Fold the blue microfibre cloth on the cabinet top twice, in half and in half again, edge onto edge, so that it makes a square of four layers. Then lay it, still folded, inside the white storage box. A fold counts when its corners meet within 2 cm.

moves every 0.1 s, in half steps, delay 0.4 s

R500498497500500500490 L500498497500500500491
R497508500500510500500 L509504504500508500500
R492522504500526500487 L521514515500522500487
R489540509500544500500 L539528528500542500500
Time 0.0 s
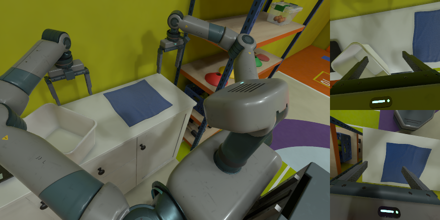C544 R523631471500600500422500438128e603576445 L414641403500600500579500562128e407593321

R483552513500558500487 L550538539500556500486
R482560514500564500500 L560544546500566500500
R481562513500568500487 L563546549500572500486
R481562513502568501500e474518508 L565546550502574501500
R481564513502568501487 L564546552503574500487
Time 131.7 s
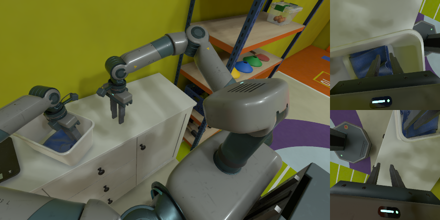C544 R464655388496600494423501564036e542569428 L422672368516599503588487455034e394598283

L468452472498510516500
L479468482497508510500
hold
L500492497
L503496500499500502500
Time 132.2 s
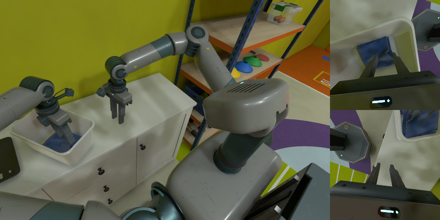C544 R464655388496600494423501564036e542569428 L414661362505600501585497448054e394591278

hold
hold
L504510515506496502507
L506522532510490503518
L509536551516484505500
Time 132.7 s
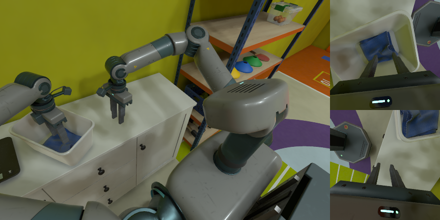C544 R464655388496600494423501564036e542569428 L411657360500600500583500445054e395589276

L510542564521482505512
L509544569522480507500
L509544566524480505500
L508542553519484504500e499520524
L508540536
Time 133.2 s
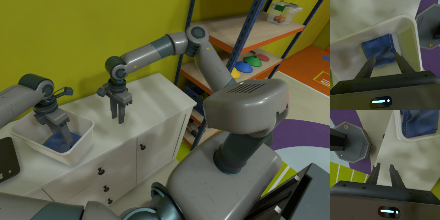C544 R464655388496600494423500564036e542569428 L412660364499600504586503449072e394590278

L507538520506496502500
L507536510
L508532503
L507526500
L507520500
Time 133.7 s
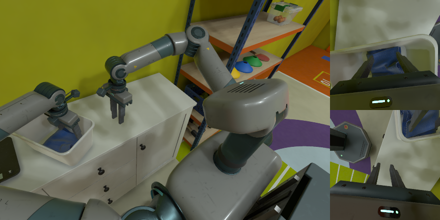C544 R464655388496600494423501564036e542569428 L413669376494598517591512461084e394594283

L507518498
L506516499
L504516498
L504510498
L504506498
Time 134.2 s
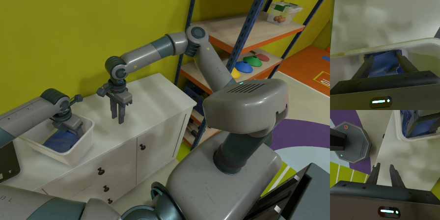C544 R464655388496600494423501564036e542569428 L414676377494598518591513461084e394598284

hold
L503498500
L503488500
L502478497
L502470497
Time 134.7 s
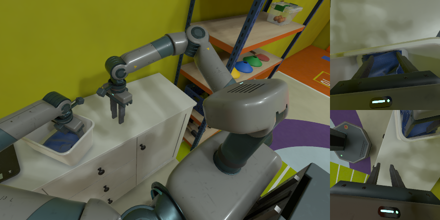C544 R464655388496600494423500564036e542569428 L414679377494598518591513461084e394599285

L500464493500500500495
L499462487497502500496
L498460479493506500491
L497454463488510499500e502476487
L494446451485514497491e503472480
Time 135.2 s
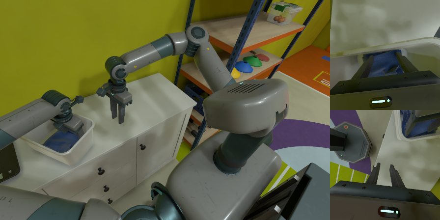C544 R464655388496600494423501564036e542569428 L415676376494598518591513461084e394598284

L492438440481516496500e504466478
L492436437479518495493
L492440440479516495500
L493448448484514495500
L498466466488510496500
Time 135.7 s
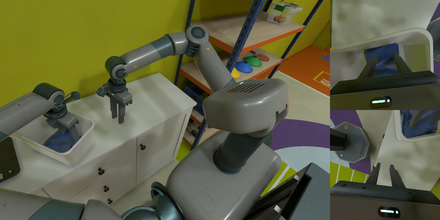C544 R464655388496600494423501564036e542569428 L413667370496599512589509455061e394594281

L500480483
hold
hold
hold
R512488501500500500508 L502482497499500502506
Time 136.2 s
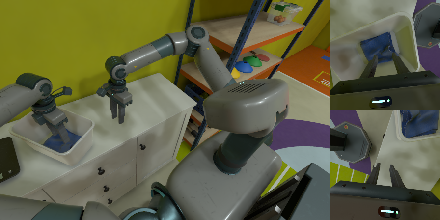C544 R464655388496600494423501564036e542569428 L412657360500600501584501446054e395589276

R523476502500500500524 L504462495499500502519
R536456504 L505432494
R550442507500500500517 L509410491500500500512e511460498
R556432509 L511394485500496500500e514452495
R560430509500500500515 L516390475500494500510e514452488
